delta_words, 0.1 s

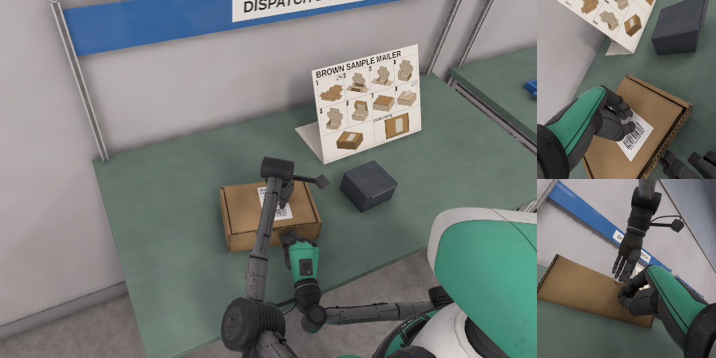R 104 902 599, -26 48 84, 6 -86 51, 0, tips 16 43 123, 24 50 125, 7 49 125, -10 43 56, -22 42 51. L 98 859 693, -2 99 -11, -21 -11 -97, 10, tips 15 -34 124, 21 -58 126, 4 -60 125, -13 -59 122, -28 -61 109. Base. Camera 1834, 5 74 67, 100 -7 0

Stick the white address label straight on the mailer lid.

R down 1 away 1 tipaway 0t502515494i498492497m498493496r500500500l501499501 L left 3 down 5 away 8 tipaway 0 open 6t500499500i500492502m500497501r500500500l500500500 B500500500
